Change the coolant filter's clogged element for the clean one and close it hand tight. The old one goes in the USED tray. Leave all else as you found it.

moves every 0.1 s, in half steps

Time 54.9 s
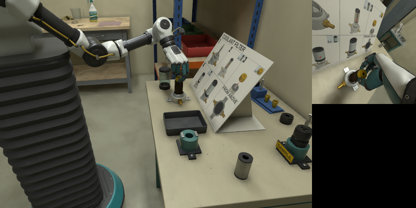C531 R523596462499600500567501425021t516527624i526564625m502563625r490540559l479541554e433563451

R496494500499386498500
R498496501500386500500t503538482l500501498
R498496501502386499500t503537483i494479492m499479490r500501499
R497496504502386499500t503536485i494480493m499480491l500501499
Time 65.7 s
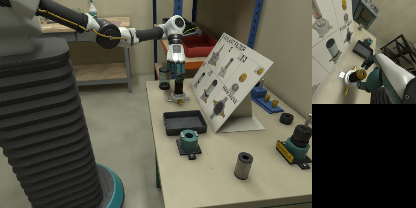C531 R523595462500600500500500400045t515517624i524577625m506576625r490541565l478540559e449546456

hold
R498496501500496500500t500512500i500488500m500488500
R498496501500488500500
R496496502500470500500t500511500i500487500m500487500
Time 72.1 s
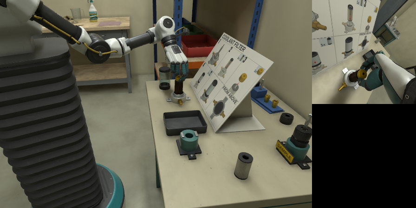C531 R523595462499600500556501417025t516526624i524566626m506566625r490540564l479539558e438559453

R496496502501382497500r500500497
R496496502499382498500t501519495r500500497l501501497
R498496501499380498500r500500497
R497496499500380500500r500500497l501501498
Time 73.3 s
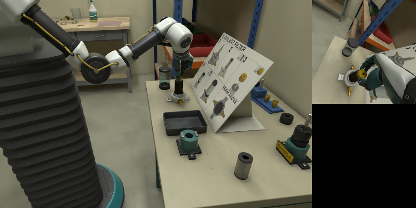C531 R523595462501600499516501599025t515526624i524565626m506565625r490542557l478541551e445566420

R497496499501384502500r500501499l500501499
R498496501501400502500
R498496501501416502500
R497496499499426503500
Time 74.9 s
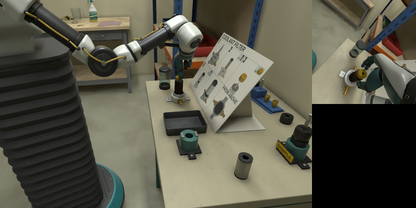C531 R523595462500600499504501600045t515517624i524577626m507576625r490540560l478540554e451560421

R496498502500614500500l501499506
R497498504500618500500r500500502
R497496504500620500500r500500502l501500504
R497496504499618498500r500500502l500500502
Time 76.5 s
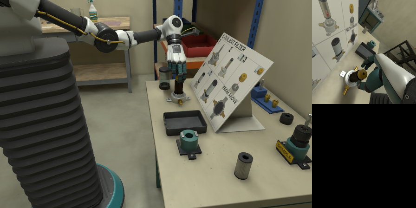C531 R523595462500600500505500400045t515517624i524576626m507576625r490540566l479539559e446549455

R496494500500526500500
hold
hold
hold
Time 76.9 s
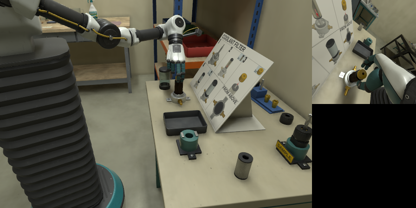C531 R523595462500600500500500400045t515517624i524576626m507576625r490540566l479539559e449545456

R496496502500496500500t500512500i500487500m499488500
R496496502500488500500
R496498502500470500500t500511500i500487499m500488500
R496496502500450500500t500501500i499497499m500499499
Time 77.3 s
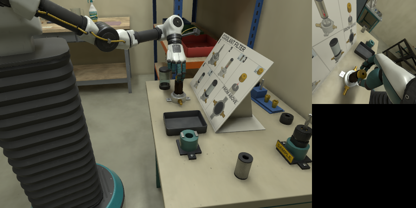C531 R523595462500600500512500401026t515525625i525566626m506566626r490540566l479539559e447548455

R496498502500420500500t500506498i499495498m500497498r500500499l500500499
R496498502500398500500t501515496i498492498m500494497r500500497l500500497
R496498502500384500500t501519494i498488496m500491496l501500497
R496496502499380498500i498488497r500500497
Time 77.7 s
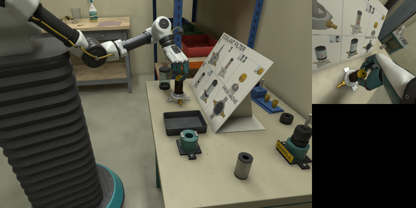C531 R523595462499600500571501430025t516527624i524566626m506566625r490540563l479539557e434562451

R498496501501380497500t501519495i499487497m500490497r500500497l501501498
R498496501502380499500l501500498
R498496501502380499500i498487496r500500497l500500498
R496496502500378500500l500500498
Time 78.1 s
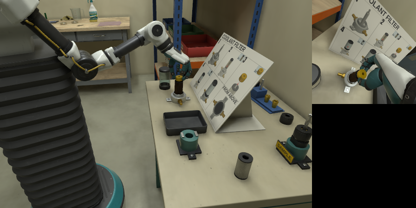C531 R523595462499600500600501502025t516526624i524565626m507566625r490540560l479540554e427572441

R496496502500382500500r500501497l500500498
R496496502500382500500
R496496502502380499500l500501498
R496496500503380501500
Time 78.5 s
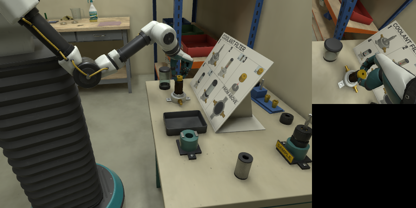C531 R523595462500600499569500572025t515526624i524565626m507565625r490541557l479540552e434573426

R496496500501380502500t501520494i498489497r500501499
R497496499501380502500
R497498499501380502500
R497496499501382502500r499501499l500501500
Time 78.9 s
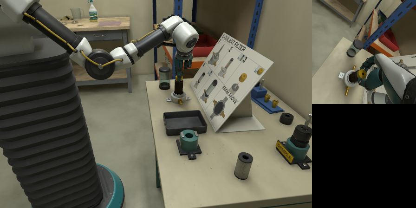C531 R523595462501600499497501600025t516526624i524565626m507565625r490542557l478541551e449563420

R497496499501398502500
R497496499501414502500
R497496499501426502500
R496496500499446503500
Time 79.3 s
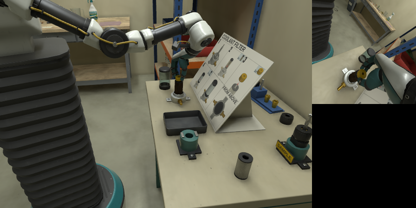C531 R523594462500600501444500583025t516526624i524566626m507565625r490542556l478542551e461547428

R496496500498472501500
hold
hold
R496496500498504501500t500518495i499489497m499492497
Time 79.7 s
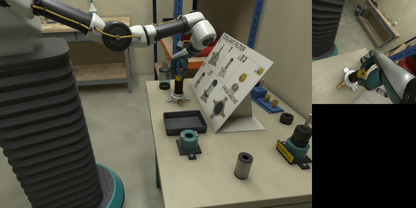C531 R523594462500600500438500579025t516526624i524566626m506565625r490542556l478542551e463542431

R497496499498512501500t500508498i499495499m500496499
R498498501500530500500t500499500i500501500m500501500
R497498499500550500500t500497500i499503500m501502500
R497498499500572500500t500496500i500504500m500504500
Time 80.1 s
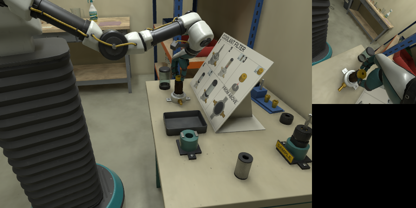C531 R523594462500600500458500591030t516523624i524568626m507568626r490542556l478542551e460548428

R496496500500588500500t500491500i499511499m500510500r500498502l500499501
R496496502500600500500t500494500i500510499m500510499r500498506l501498505
R495496503500610500500i500505500m500506500l500499503
R495498503500616500500m500501500l501498504
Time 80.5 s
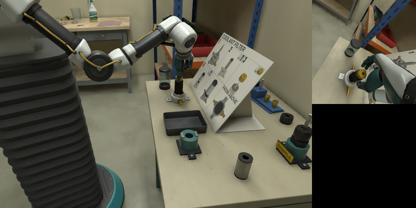C531 R523594462499600500525501597046t516517624i524578626m507578625r490540561l478540555e447564420

R496498502500618500500t499500500i500499500r500500502l501498503
R497498504499618498500r500500502
R499498503499620498500r500500502l500500502
R496498502499620498500r500500502
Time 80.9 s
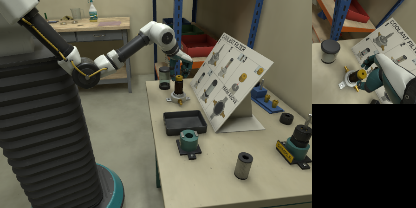C531 R523594462500600501586500550045t515517624i524577625m507577625r490540564l479538558e433573427

R498498501498620501500r500500502
R496498502498620501500l500501501
R499498503496620500500r500500501
R497498504496618500500
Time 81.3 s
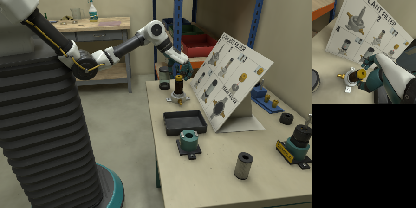C531 R523595462500600501596501474045t515517624i524577625m507577625r490540566l478539559e426571442

R497496504496618502500
R497496504498620501500
R499496503498618501500
R498496501496614502500
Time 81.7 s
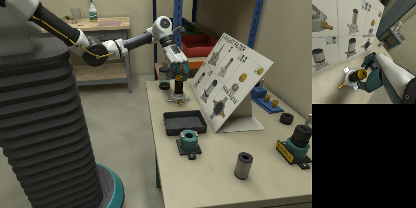C531 R523595462500600501549501413045t515517624i524577625m507577625r490540566l478539559e435561452

R498494501498604501500
R497494499498590501500
R496494500498558501500
hold
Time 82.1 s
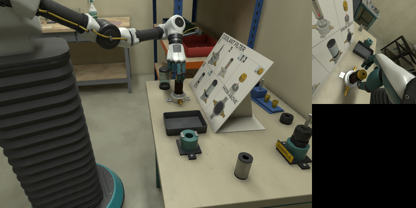C531 R523595462500600500500500400045t515517624i524577625m507577625r490540566l478539559e448546456

R494496501500504500500
hold
hold
Rt500501500i500499500m500499500
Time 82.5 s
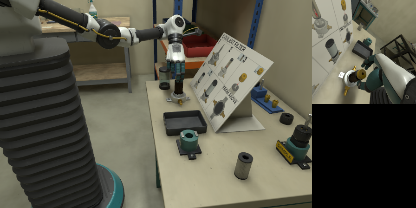C531 R522594462500600500499500400045t515517624i524577625m507577625r490540566l478539559e449545456

R499498503500494500500t500512500i500488500m500488500
R499498503500488500500
R498498501500470500500t500511500i500487500m500487500
R498496501502450499500t500499500i500499500m500499500
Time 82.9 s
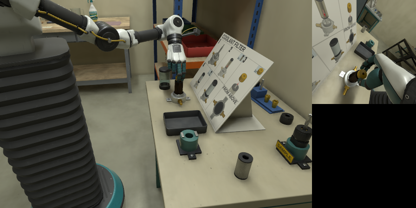C531 R523595462500600500512500401027t515525625i524566626m507567627r490540566l478539559e447548456

R496498502502420499500t501507498i499497499m499496498r500500499
R497498504500398500500t502516495i499494497m499494496r500500497l501500497
R496496502499384498500t502520494i499490497m500490496
R498496501499382498500r500500497
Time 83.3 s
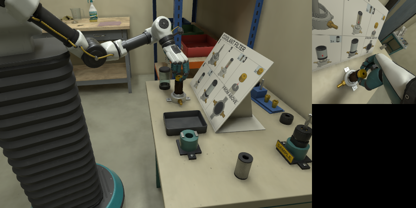C531 R523595462499600500572501430025t516527624i524566625m506567625r490540563l479539557e434562451

R497496499501382497500i498489497m500490496r500500497l501501498
R498496501499382498500t501519494l501501498
R498496501500382500500r500500497l500500498
R498496501500382500500t500519494m500490497l500500498
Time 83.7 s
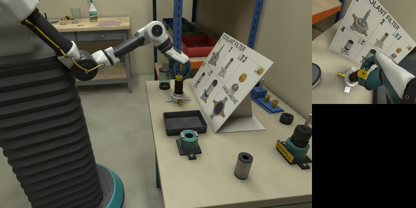C531 R523595462499600500600501502025t516527624i524566625m506566625r490540560l479540554e426572441

R498496501502382499500r500501497l500500498
R498496501502380499500
R498496501500378500500m500491497r500501498l500501498
R498496501500380500500
